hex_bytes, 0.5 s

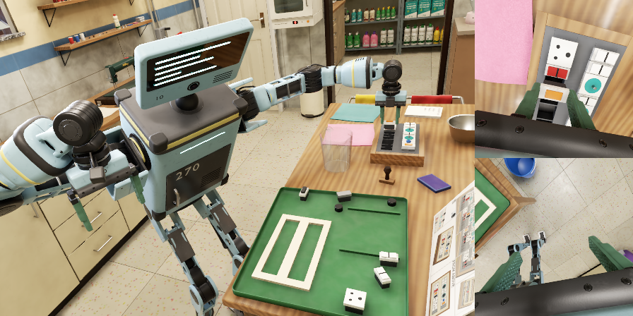R -335 420 612, 0 100 0, -78 0 -62, 110. L 522 657 1336, 0 100 1, 91 0 -41, 44. Base. Camera 757, -8 48 88, 99 16 0

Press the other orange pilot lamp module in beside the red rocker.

80080080080080080000080F807884800800800B17800800800
